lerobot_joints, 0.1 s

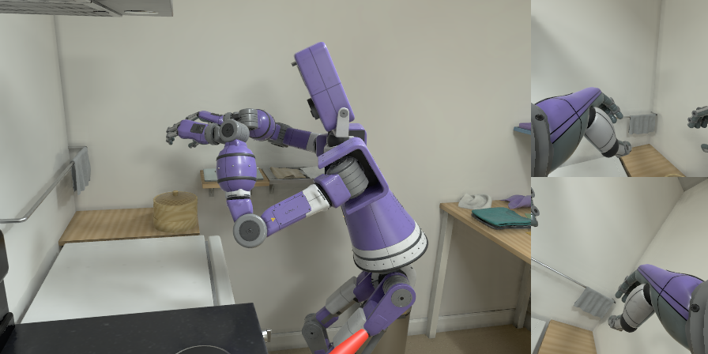R joints 111 46 -66 120 21 -80 68, 607 -140 400, 71 -3 -70, 70 -2 71, 35, tips 15 22 124, 21 72 125, 4 72 126, -13 72 122. L joints 81 20 -19 120 28 -83 62, 578 62 423, 53 -61 -59, -83 -24 -50, 45, tips 14 -17 124, 21 -77 125, 4 -77 125, -13 -77 122. Torso joints 448. Base. Camera 170 1404 724, 10 -95 -29, -99 -11 2
{"right_j1.pos": 110.8, "right_j2.pos": 46.2, "right_j3.pos": -66.0, "right_j4.pos": 119.7, "right_j5.pos": 21.0, "right_j6.pos": -80.2, "right_j7.pos": 68.2, "right_grip.pos": 36, "right_thumb_x.pos": 15.2, "right_thumb_y.pos": 21.8, "right_thumb_z.pos": 124.3, "right_index_x.pos": 20.9, "right_index_y.pos": 71.8, "right_index_z.pos": 125.4, "right_middle_x.pos": 3.6, "right_middle_y.pos": 71.8, "right_middle_z.pos": 125.5, "right_ring_x.pos": -12.5, "right_ring_y.pos": 72.5, "right_ring_z.pos": 121.8, "left_j1.pos": 80.8, "left_j2.pos": 19.8, "left_j3.pos": -19.2, "left_j4.pos": 120.2, "left_j5.pos": 27.8, "left_j6.pos": -83.0, "left_j7.pos": 61.8, "left_grip.pos": 47, "left_thumb_x.pos": 14.4, "left_thumb_y.pos": -16.9, "left_thumb_z.pos": 124.2, "left_index_x.pos": 21.3, "left_index_y.pos": -77.0, "left_index_z.pos": 125.2, "left_middle_x.pos": 4.2, "left_middle_y.pos": -77.1, "left_middle_z.pos": 125.0, "left_ring_x.pos": -12.9, "left_ring_y.pos": -77.5, "left_ring_z.pos": 121.6, "t1.pos": 447.6, "forward.pos": 0.0, "left.pos": 0.0, "turn_left.pos": 0.0}

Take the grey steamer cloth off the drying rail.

{"right_j1.pos": 110.8, "right_j2.pos": 46.4, "right_j3.pos": -65.9, "right_j4.pos": 119.9, "right_j5.pos": 21.0, "right_j6.pos": -80.2, "right_j7.pos": 68.2, "right_grip.pos": 37, "right_thumb_x.pos": 15.5, "right_thumb_y.pos": 22.0, "right_thumb_z.pos": 124.3, "right_index_x.pos": 20.9, "right_index_y.pos": 71.8, "right_index_z.pos": 125.4, "right_middle_x.pos": 3.7, "right_middle_y.pos": 71.4, "right_middle_z.pos": 125.5, "right_ring_x.pos": -12.5, "right_ring_y.pos": 72.5, "right_ring_z.pos": 121.7, "left_j1.pos": 80.9, "left_j2.pos": 19.7, "left_j3.pos": -19.3, "left_j4.pos": 120.3, "left_j5.pos": 27.7, "left_j6.pos": -83.1, "left_j7.pos": 61.9, "left_grip.pos": 47, "left_thumb_x.pos": 14.6, "left_thumb_y.pos": -16.6, "left_thumb_z.pos": 124.2, "left_index_x.pos": 21.3, "left_index_y.pos": -77.1, "left_index_z.pos": 125.2, "left_middle_x.pos": 4.2, "left_middle_y.pos": -77.2, "left_middle_z.pos": 125.0, "left_ring_x.pos": -12.9, "left_ring_y.pos": -77.7, "left_ring_z.pos": 121.6, "t1.pos": 447.6, "forward.pos": 5.0, "left.pos": -1.6, "turn_left.pos": 4.7}
